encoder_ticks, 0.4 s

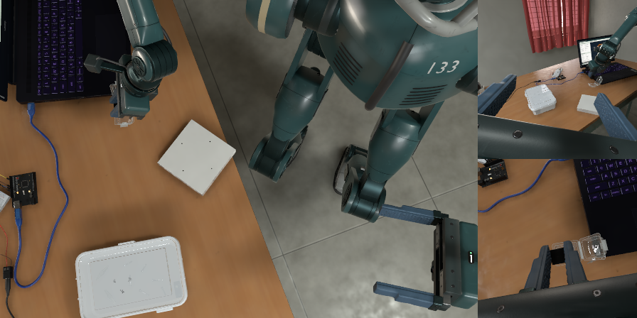R joints 8 112 -35 140 -129 68 118, 303 -456 843, 27 -45 -85, -85 -52 0, 19. L joints 27 29 -1 128 99 -70 138, 389 88 1075, 21 -97 -7, -93 -18 -32, 110. Torso joints 304. Camera 526 -80 1757, -24 -11 -97, -42 91 0
2137,3326,1654,3645,583,2819,3396,19,2356,2377,2032,3508,3177,1255,3615,110,304

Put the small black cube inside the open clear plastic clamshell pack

2131,3318,1636,3640,560,2812,3403,15,2357,2377,2031,3508,3176,1256,3616,110,304
